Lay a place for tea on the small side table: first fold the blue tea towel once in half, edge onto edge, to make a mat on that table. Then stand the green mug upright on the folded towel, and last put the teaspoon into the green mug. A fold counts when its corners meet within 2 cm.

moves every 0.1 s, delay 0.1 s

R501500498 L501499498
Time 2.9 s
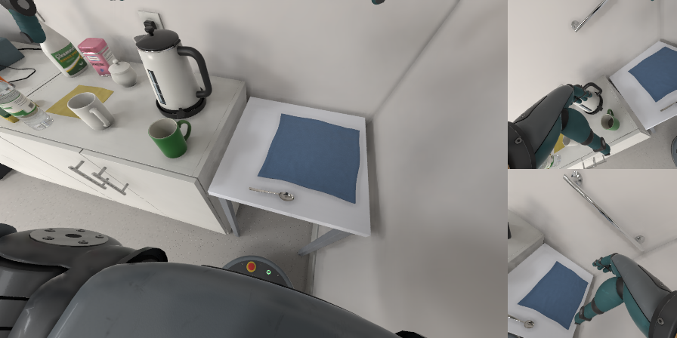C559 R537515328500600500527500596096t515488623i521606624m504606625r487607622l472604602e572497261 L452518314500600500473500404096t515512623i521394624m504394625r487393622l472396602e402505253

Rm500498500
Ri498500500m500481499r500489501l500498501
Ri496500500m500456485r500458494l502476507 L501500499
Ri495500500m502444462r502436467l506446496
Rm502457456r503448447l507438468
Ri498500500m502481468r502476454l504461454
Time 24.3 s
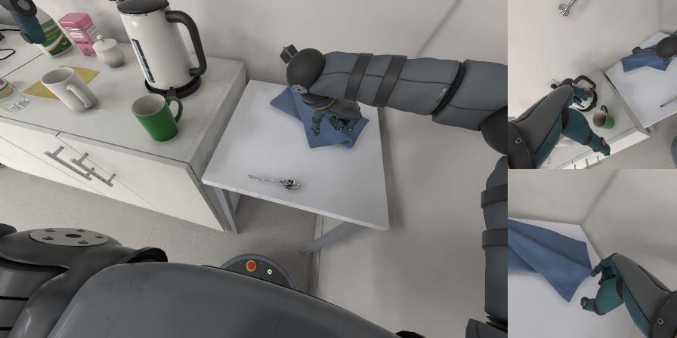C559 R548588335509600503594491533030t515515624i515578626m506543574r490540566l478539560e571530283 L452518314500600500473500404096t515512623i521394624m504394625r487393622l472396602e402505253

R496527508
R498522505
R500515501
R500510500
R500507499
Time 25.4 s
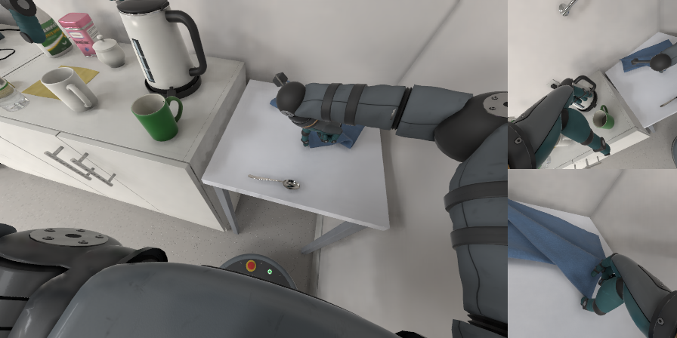C559 R546603339509600503594490533030t515516624i515578626m506543574r490540566l478539560e566537286 L452518314500600500473500404096t515512623i521394624m504394625r487393622l472396602e402505253

R502501499501500498500t501511499i501491499l501500497
R502500499501500498500t501514498i501488498m500500497r500500497
R502500499501500498500t500509499i500492499m500500497r500500497l501500497
R502500499501500497500t500509498i500492498m500500497r500500497
R501500499501500497500t500504500i500496500m500500497r500500497l501501498
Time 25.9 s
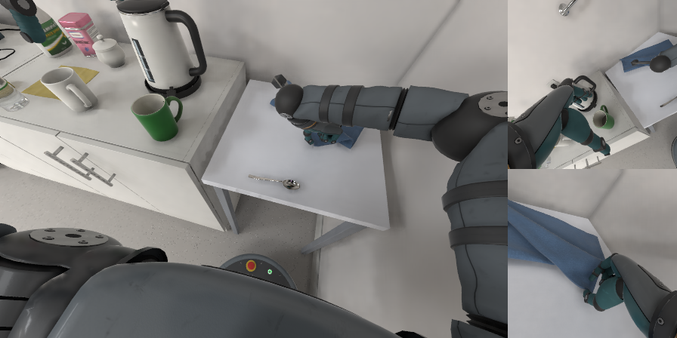C559 R547603339512599504593487533007t516531623i517563624m506543570r490540562l479539556e566537286 L452518314500600500473500404096t515512623i521394624m504394625r487393622l472396602e402505253

R500499499501500497500t499495502i498504502m500500505r500500505l500500504
R500499499502500497500t499497502i499503502
R501499499502500496500t499500502i499500502
R501500499502500495500i500496500
R501501499502500494500t500504500i500495500
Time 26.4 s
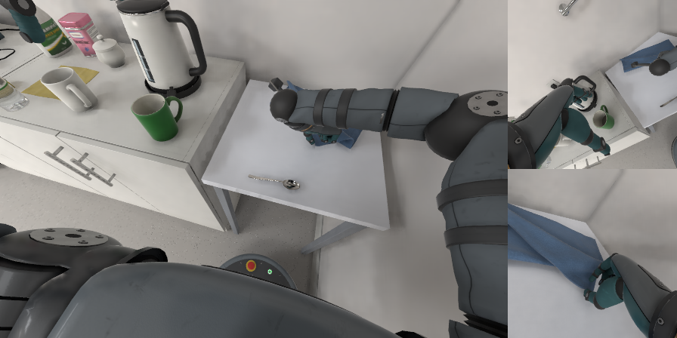C559 R547603339519598507592480533007t515532624i515564625m506543573r490540566l479539559e563537287 L452518314500600500473500404096t515512623i521394624m504394625r487393622l472396602e402505253

R501502499502500495500i500496499
R502502499501500497500t501508498i501492498m500500499r500500498l500500499
R503502499t501512496i502488496m500500497r500500497l500500497
Rt501512496i502488496r500500497
Rt501509497m500500497r500500497
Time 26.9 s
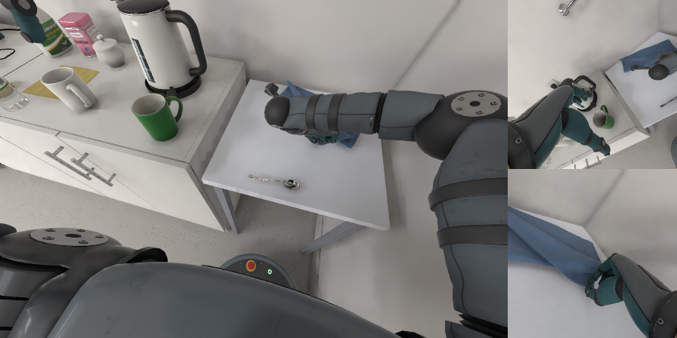C559 R548603339526596509591473532000t516540623i517554624m506543573r490540565l479539558e561538287 L452518314500600500473500404096t515512623i521394624m504394625r487393622l472396602e402505253

Rm500500497r500500497l501501498
R501498499t501508497i501493497m500500497r500500497l501501498
R504490502499499499500m500500497r500500497l501501498
R508482506498498498500i501492497m500500497r500500497l500500498
R512476509498497497500m500500497l500500498
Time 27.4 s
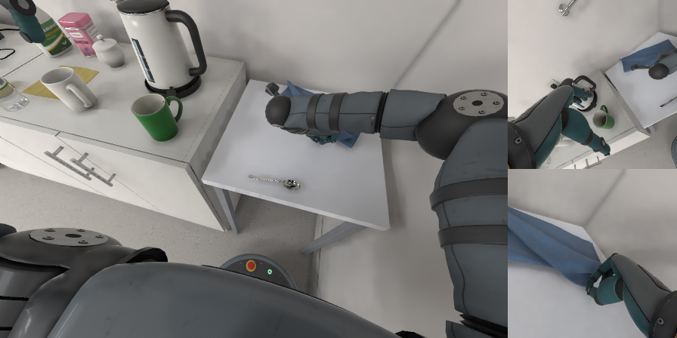C559 R549601339526596509590472533000t515542622i517552623m506543568r490540560l479540555e561537287 L452518314500600500473500404096t515512623i521394624m504394625r487393622l472396602e402505253

R516474511497496496500m500500497r500501498l500500498
R519474513496495496500m500500497r500501498l500501498
R522475514495494495500m500501498
R524478514495493495500t500499502i500501502m500500510r500500508l500498507
R525482513495493495500
